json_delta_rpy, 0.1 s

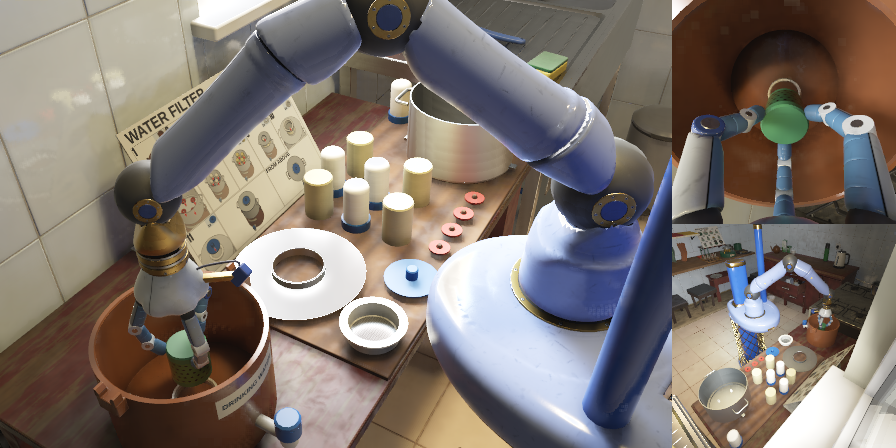R 417 383 133, 0 0 -100, -34 94 0, 49, tips 0 -33 147, 30 17 146, -26 16 146. Base. Camera -144 671 805, 54 -57 -62, -73 -68 -1

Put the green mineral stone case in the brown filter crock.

{"arm": {"position": {"x": 0.7, "y": 0.7, "z": -6.9}, "grip": 0.25}}
